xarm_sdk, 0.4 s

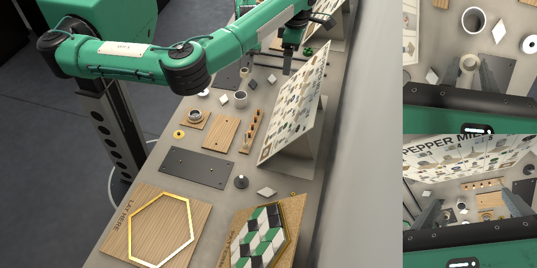R 657 44 330, 0 0 -100, 0 -100 0, 110. L 463 202 127, 2 -21 -98, -100 -6 0, 36. Base. Camera 764 -790 975, -31 57 -77, 92 37 -10
right.set_servo_cartesian([656.9, 44.5, 329.7, 179.9, 0.1, -0.1])
right.set_gripper_position(850)
left.set_servo_cartesian([463.1, 202.4, 127.3, -179.7, -12.0, -86.8])
left.set_gripper_position(275)
base.move(0.0, 0.0, 0.0)

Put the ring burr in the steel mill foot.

right.set_servo_cartesian([657.0, 44.1, 329.6, 179.9, 0.1, -0.1])
left.set_servo_cartesian([407.0, 123.6, 129.8, -180.0, -11.8, -68.9])
left.set_gripper_position(198)
